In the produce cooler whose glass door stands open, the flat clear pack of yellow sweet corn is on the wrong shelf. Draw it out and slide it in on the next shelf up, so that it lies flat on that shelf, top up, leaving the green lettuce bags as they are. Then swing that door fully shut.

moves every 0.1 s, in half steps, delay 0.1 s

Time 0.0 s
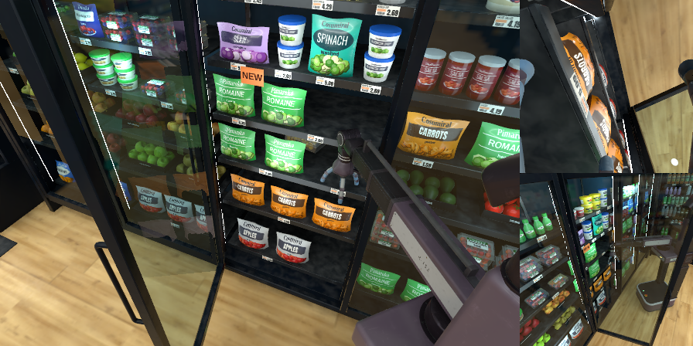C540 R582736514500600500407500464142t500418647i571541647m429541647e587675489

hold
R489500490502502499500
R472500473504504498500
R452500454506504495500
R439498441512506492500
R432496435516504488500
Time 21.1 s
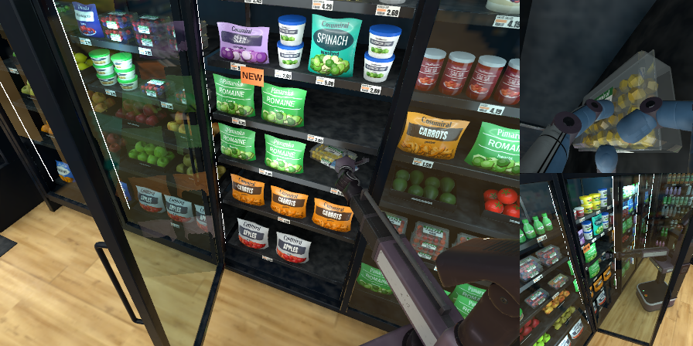C540 R595729559518519597497598481009t500500647i517509608m484509608e589717475

Ri497499505
Ri508505508
Ri510506509
Ri511506509
Ri512507507
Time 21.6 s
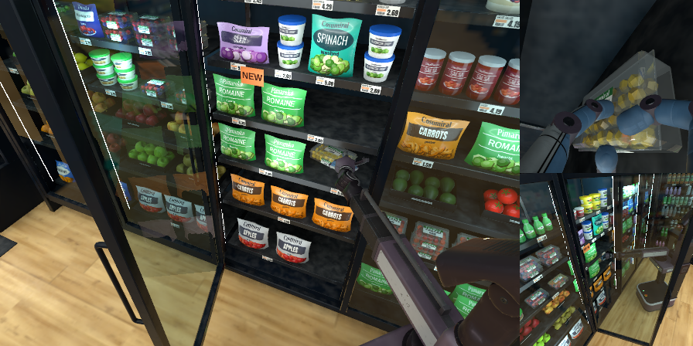C540 R595729559518519597497598481011t500500647i518511617m484509608e589717475

Ri513507506
Ri513508506
Ri510506505
Ri508504504
Ri506503504
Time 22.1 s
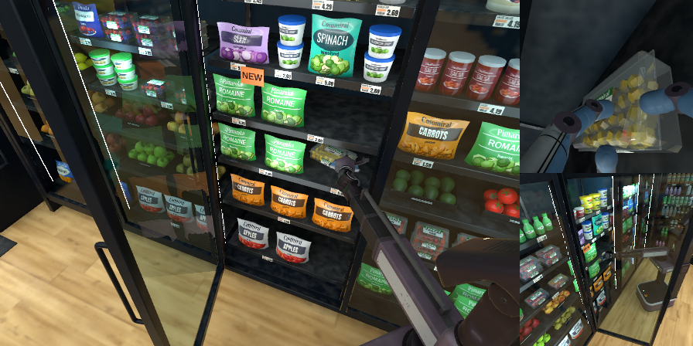C540 R595729559518519597496598481025t500500647i537521628m484509608e589717475

Ri505503504
Ri505503504
Ri505503504
R500502500498504496500i505503503
R503502501497510493500i505503503
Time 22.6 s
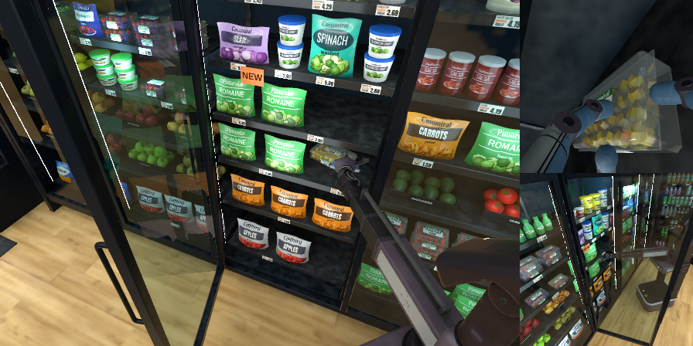C540 R595729559518519597497598481031t500500647i545526634m484509608e589717475

R502504499496514491500i505503503
R502504499495516489500i505503503
R501504497495516489500i506503502
R498504496495516489500i506503502
Ri506503502
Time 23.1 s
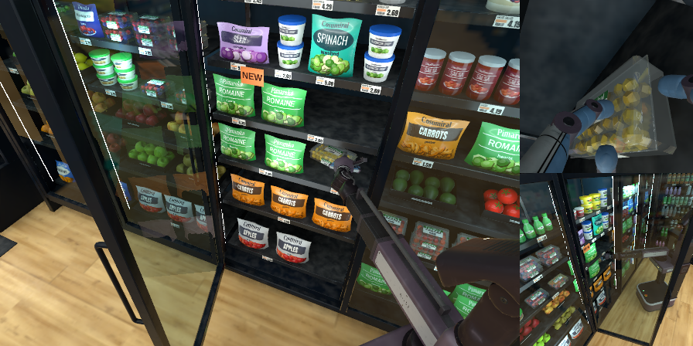C540 R595729559527520594500598479037t500500647i552530638m484509608e585717476

Ri506503502
Ri506504501
Ri506504501
Ri506504501
Ri506504500
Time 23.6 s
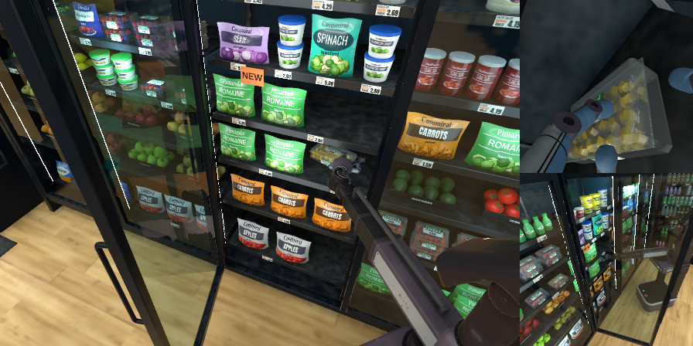C540 R595730558532521593502597477045t500500647i563536641m484509608e582717477

R500502500i506504500
R500512500494500501500i506504500
R501522502488500503500i506503500
R501530502486500504500i506503499
R501530502485500505500i507503499
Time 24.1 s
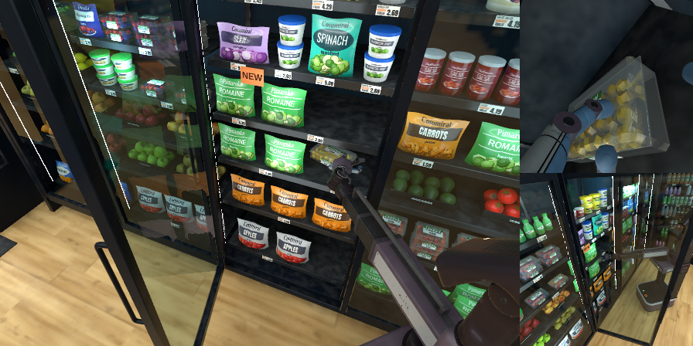C540 R595732558532524592502597474052t500500647i572542641m484509608e582717478

R505522506i506504498
R512514512493502503500i506504498
R521510525496504502500i506504497
R528508535i506503498
R534506539498504501500i506503497
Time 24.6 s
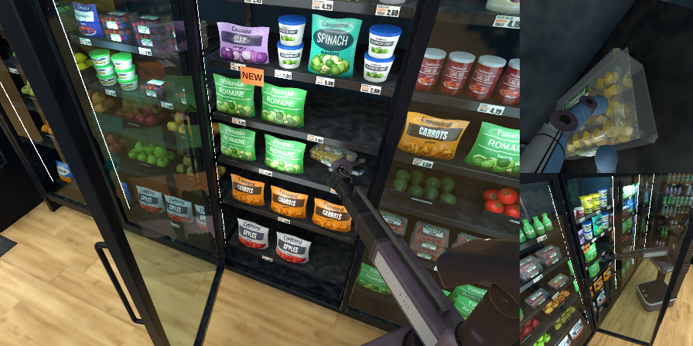C540 R597735560532529590500595469064t500493650i582548638m484509608e584717481

R539506539498506501500i505503497
R538504533i506503497
R535504528498506501500i505503497
R526504518i504502497
hold
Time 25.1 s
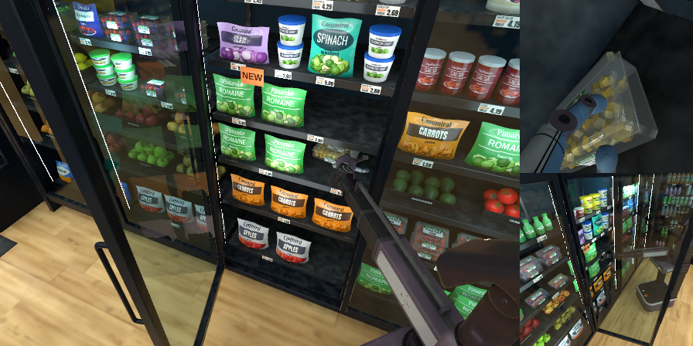C540 R602735565534529589499595469072t500492650i591552633m484509608e587717486

hold
hold
R508504498
R511504490500504500500
R508504479
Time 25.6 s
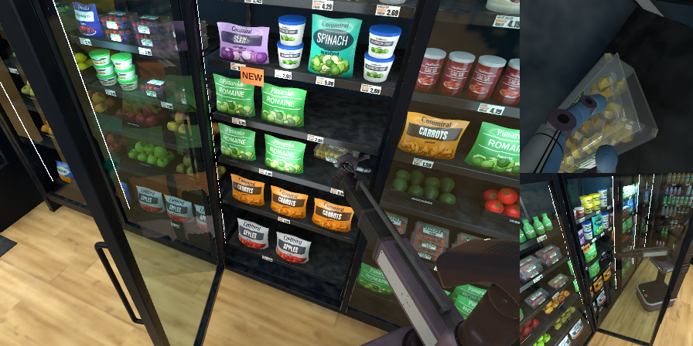C540 R604735566534530589499595469073t500491651i592553632m484509608e588717486

R500502467
R487502453498504501500
R474502441
R462502434
R450502428500500500500
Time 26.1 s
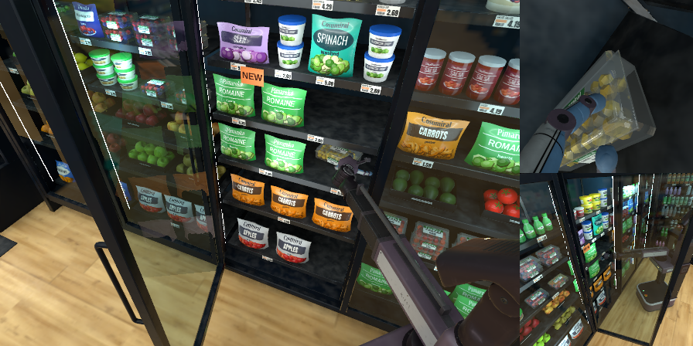C540 R603735558536530588498595469074t500490651i592553632m484509608e585717479

R440502429500498500500
R432502432500496500500
R429502443498494501500
R427502453498494501500
R426504466498494501500
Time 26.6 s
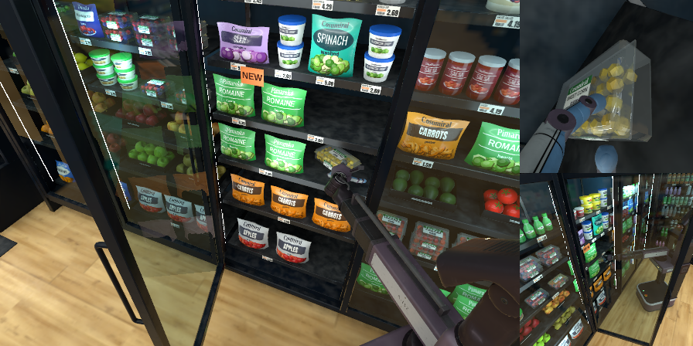C540 R591735546535529589499595469073t500491651i592553632m484509608e576717467

R424504476498492501500
R426502489498492501500
R425502500500492500500
R430502511500492500500
R434504520498492501500
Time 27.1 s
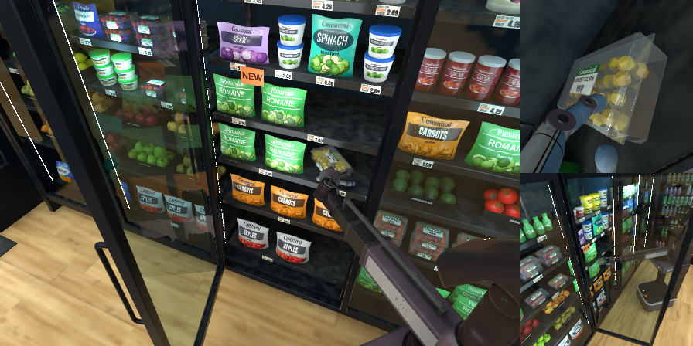C540 R578735542531530590500595469073t500491651i592553632m484509608e569717464

R444504522499492503500
R453504522
R468504517
R481504511
R490504507500498500500
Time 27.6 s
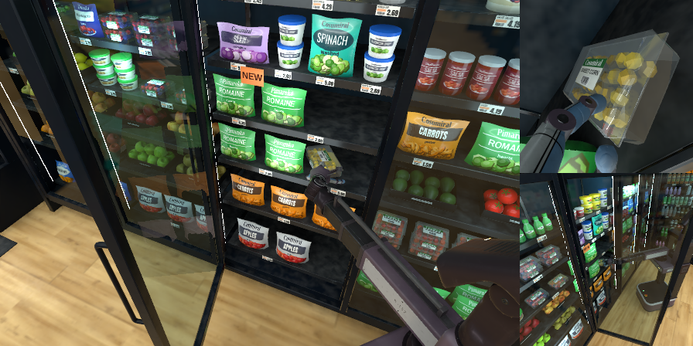C540 R568735545528530591501595469073t500491651i592553632m484509608e561717467

hold
R495504504
hold
R497502504
R498490505506498499500
R501476506512498497500
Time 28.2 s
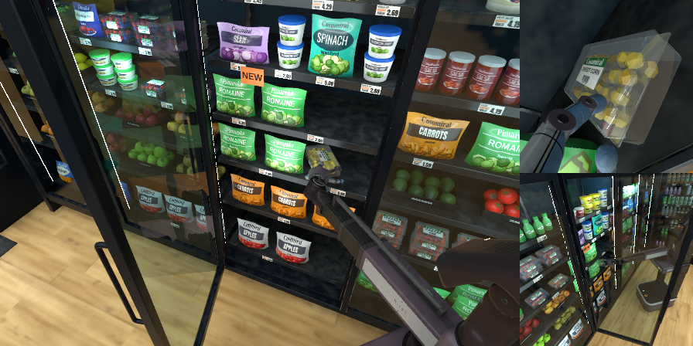C540 R567735546527529592502595469073t500492650i592553632m484509608e561717467

R510460506520496495500
R523446507526492494500
R540444510529482500500
R549450514528474507500
R546462513520468510500
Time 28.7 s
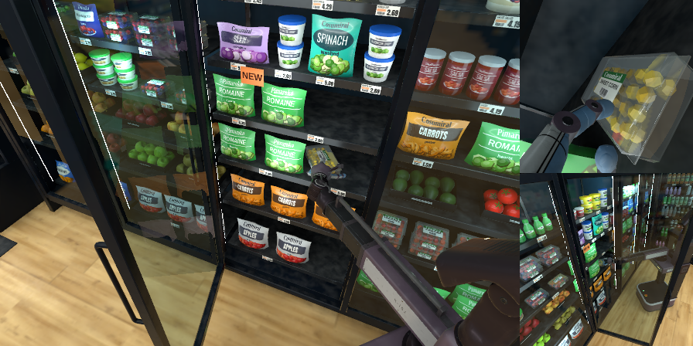C540 R571726548522515596505598483068t500500647i592553632m484509608e569717465

R535472512517466512500
R521480508511468510500
R512486506508474507500
R505490502
hold
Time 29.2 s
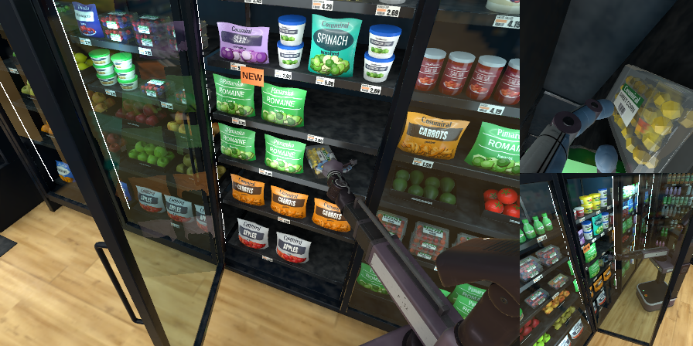C540 R576721550501507600500600493068t500500647i592553632m484509608e583717465

R500498500
R500500500500498500500
hold
hold
hold
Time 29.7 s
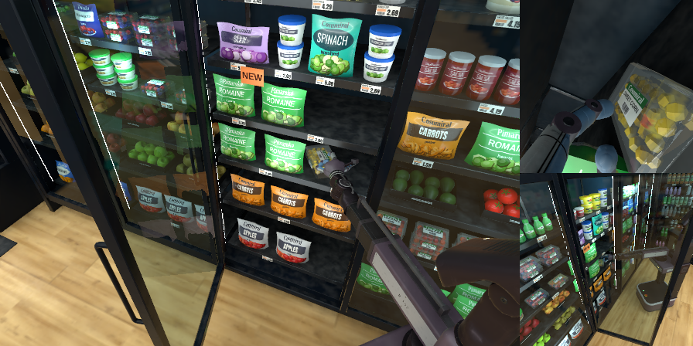C540 R576721550499507600500600493068t500500647i592553632m484509608e584717464

Rm500500501
Rt500488504i497498503m497502512
Rt500465508i490495508m482510531
Rt500442505i483491512m460523537
Rt500437498i482490512m452528526
Rm465520509
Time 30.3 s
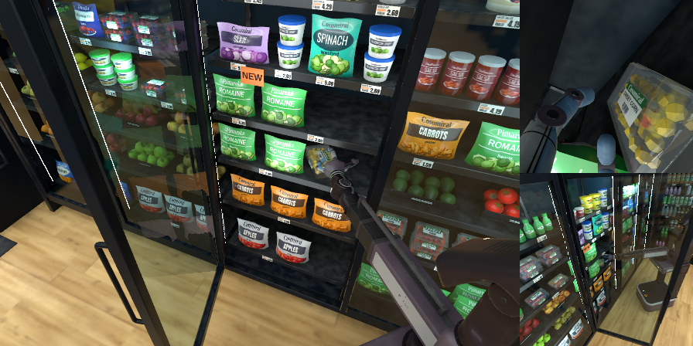C540 R576721550499507600500600493096t500467655i584549638m467519638e584717464

Rt500476493
Rt500488495i497498502m492504498
Rm495503499
hold
Rt500504500i507504496m494504497
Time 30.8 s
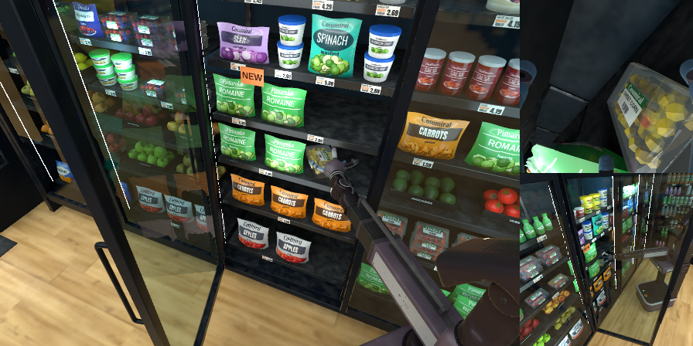C540 R576721550499507600500600493142t500418647i571541647m429541647e584717464

Rt500506501i515508491m485509491
Rt500506501
Rt500507501
Rt500506501
Rt500506501i501501499
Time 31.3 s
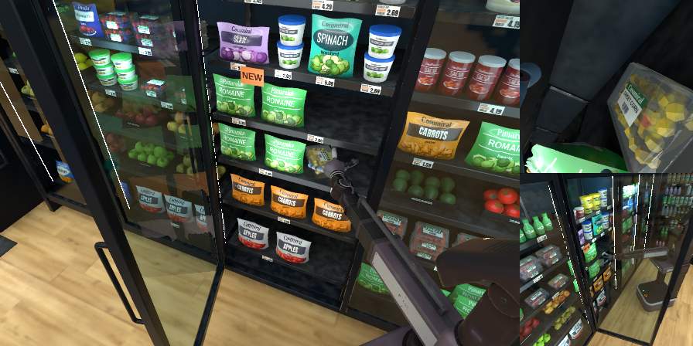C540 R576721550499507600500600493142t500427648i585549638m415549638e584717464

Rt500505500
Rt500503500
hold
Rt500502500
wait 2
R500514504493496499500t500502500
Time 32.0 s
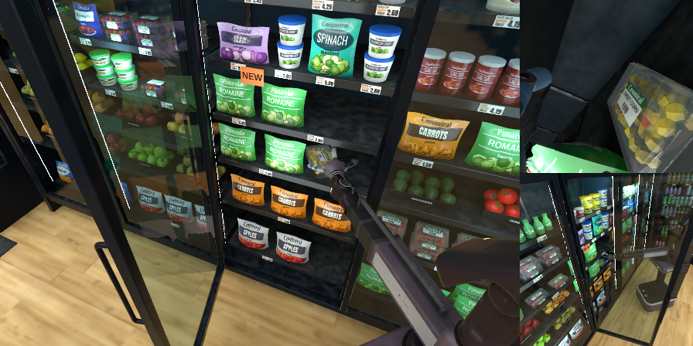C540 R576721550499507600500600493142t500434648i586550638m414550638e584717464

R501530511485494501500
R502544514478490500500t500502500
R501552515475488499500t500502499
R499552512475488499500t500502499
R498548510477488498500t500503499
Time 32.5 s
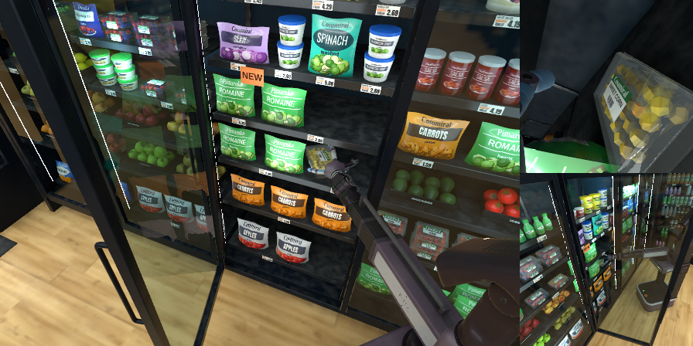C540 R576729552493519598501598481142t500438648i586550638m414550638e586717468

R498534505484490499500t500504500
Rt500505500
R498510501496498500500t500505499
Rt500504499
Rt500504499
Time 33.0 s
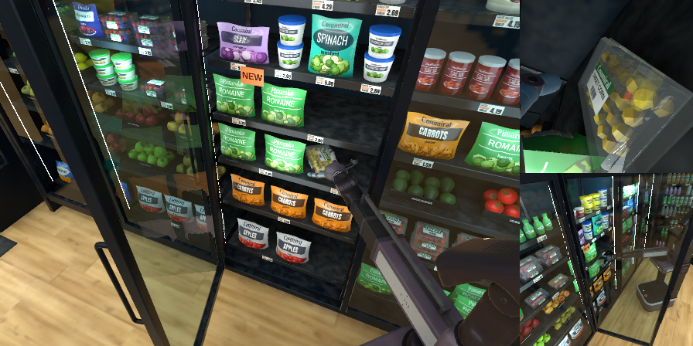C540 R576733553490527596503596473142t500444647i586550638m414550638e588717470

Rt500504499
R500500500t500502499i496498503m504498503
Rt500502498i486492508m514492508
Rt500502498i486492508
Rt500504498i481489509m519489509
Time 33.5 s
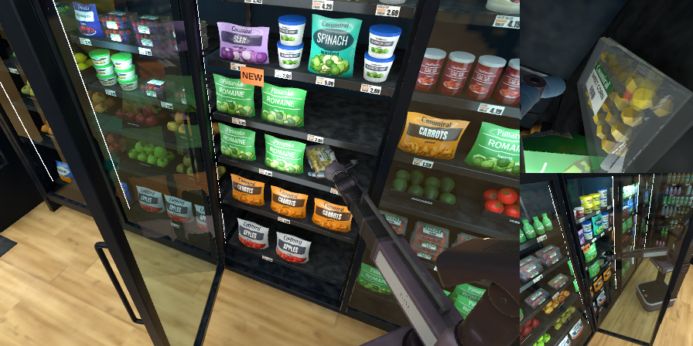C540 R576733553490527596503596473135t500449644i576544644m424544644e588717470

Rt500505498i481489507m519489507
Rt500506498i481489506m519488506
Rt500504499i480490505m520489505
Rt500501500i478493504m522492504
Rt500499501i476496504m524495504
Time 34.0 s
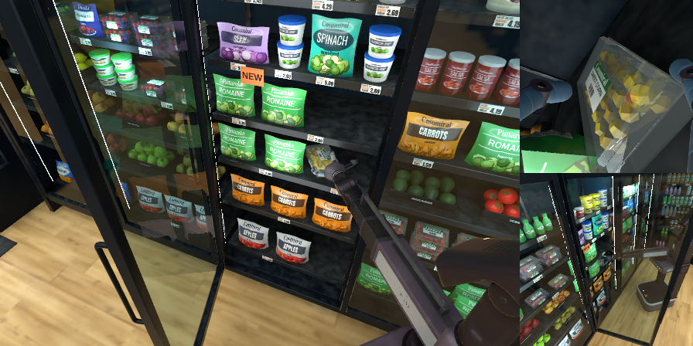C540 R576733553490527596503596473112t500455643i565533648m435533648e588717470

Rt500498501m526499503
Rt500497502m528502503
Rt500496502
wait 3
R502492499504500500500
R501484497509500500500
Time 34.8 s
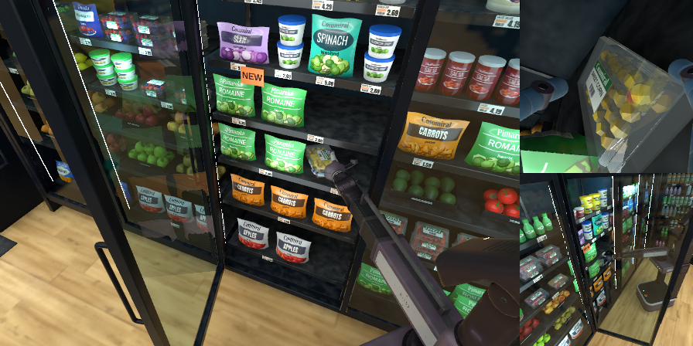C540 R576733553489526596502597474115t500451645i566534648m437535648e588717470

R496482491509506500500
R490484483508514498500
R482490471506524499500
R478492464504532498500
R478492458504536498500
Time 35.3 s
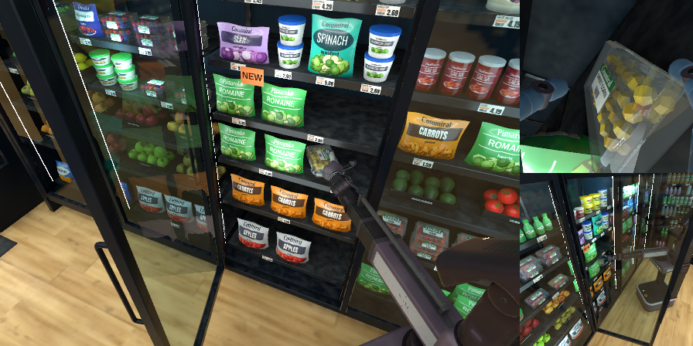C540 R574731549499522597500597478116t500451645i567534648m437539648e582717465

R476492454504538498500
R475494452502540499500
R474496450503540501500
R473496448502540499500
R473496448502540499500
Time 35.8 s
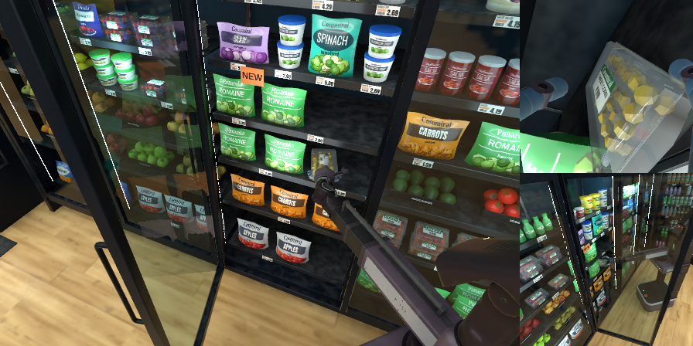C540 R570730540525522595495598479116t500451645i567534648m437540648e565717459

R472496445502540499500
R473498442500540500500
R475500439500536500500
R479504437498532501500
R484506443496524502500
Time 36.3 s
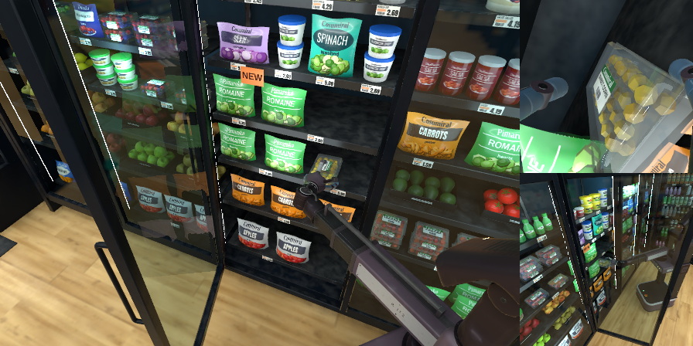C540 R565730528548522585489598481116t500451645i567534648m437540648e549717455

R488508452496516502500
R493508470496510502500
hold
hold
hold
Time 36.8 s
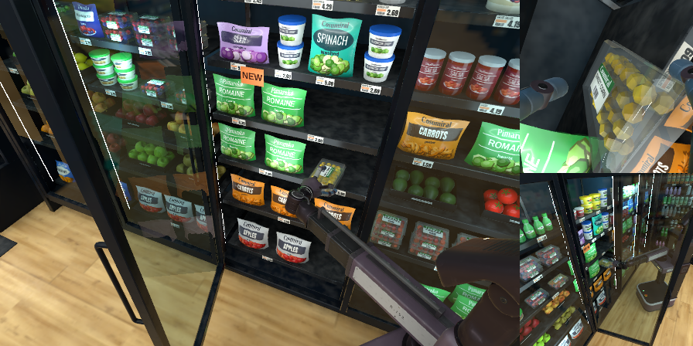C540 R564732522554524581487597481116t500451645i567534648m437539648e545717452

R499500498
hold
hold
hold
Rt500491502i506503499m494503499
Rt500486500i505503499
